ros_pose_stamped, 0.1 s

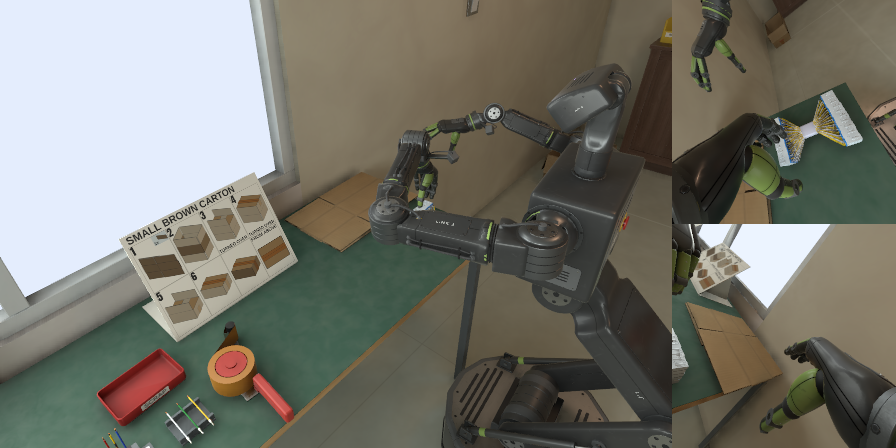R 553 -335 168, 40 26 -88, 73 48 48, 96, tips 15 -12 123, 21 106 124, 4 106 125, -13 107 122, -28 104 102. L 440 -62 152, -3 20 -98, -14 97 20, 68, tips 15 -6 124, 21 -88 126, 4 -88 125, -13 -88 122, -27 -89 109. Base. Camera -116 1032 942, 52 -62 -58, -79 -61 -6
right_pose: {position: {x: 0.5527, y: -0.3351, z: 0.1678}, orientation: {x: 0.459, y: 0.854, z: 0.216, w: 0.117}}
right_gripper: {position: 0.0960}
right_thumb: {thumb_x: 0.0150, thumb_y: -0.0120, thumb_z: 0.1231}
right_index: {index_x: 0.0211, index_y: 0.1057, index_z: 0.1242}
right_middle: {middle_x: 0.0040, middle_y: 0.1063, middle_z: 0.1253}
right_ring: {ring_x: -0.0125, ring_y: 0.1068, ring_z: 0.1216}
right_little: {little_x: -0.0282, little_y: 0.1044, little_z: 0.1022}
left_pose: {position: {x: 0.4403, y: -0.0621, z: 0.1522}, orientation: {x: 0.073, y: -0.992, z: -0.100, w: 0.007}}
left_gripper: {position: 0.0675}
left_thumb: {thumb_x: 0.0146, thumb_y: -0.0055, thumb_z: 0.1243}
left_index: {index_x: 0.0212, index_y: -0.0880, index_z: 0.1258}
left_middle: {middle_x: 0.0041, middle_y: -0.0881, middle_z: 0.1255}
left_ring: {ring_x: -0.0128, ring_y: -0.0884, ring_z: 0.1219}
left_little: {little_x: -0.0273, little_y: -0.0888, little_z: 0.1093}
base: {forward: 0.0000, left: 0.0000, turn_left: 0.000}

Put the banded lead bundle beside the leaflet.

right_pose: {position: {x: 0.5529, y: -0.3355, z: 0.1675}, orientation: {x: 0.459, y: 0.854, z: 0.217, w: 0.117}}
right_thumb: {thumb_x: 0.0149, thumb_y: -0.0119, thumb_z: 0.1231}
right_index: {index_x: 0.0211, index_y: 0.1056, index_z: 0.1243}
right_middle: {middle_x: 0.0039, middle_y: 0.1062, middle_z: 0.1253}
right_ring: {ring_x: -0.0126, ring_y: 0.1067, ring_z: 0.1216}
right_little: {little_x: -0.0282, little_y: 0.1043, little_z: 0.1022}
left_pose: {position: {x: 0.4171, y: -0.1031, z: 0.1377}, orientation: {x: 0.017, y: -0.996, z: -0.092, w: 0.004}}
left_thumb: {thumb_x: 0.0147, thumb_y: -0.0054, thumb_z: 0.1250}
left_index: {index_x: 0.0211, index_y: -0.0882, index_z: 0.1258}
left_middle: {middle_x: 0.0041, middle_y: -0.0878, middle_z: 0.1255}
left_ring: {ring_x: -0.0128, ring_y: -0.0892, ring_z: 0.1218}
left_little: {little_x: -0.0274, little_y: -0.0896, little_z: 0.1094}
base: {forward: 0.0000, left: 0.0001, turn_left: 0.000}
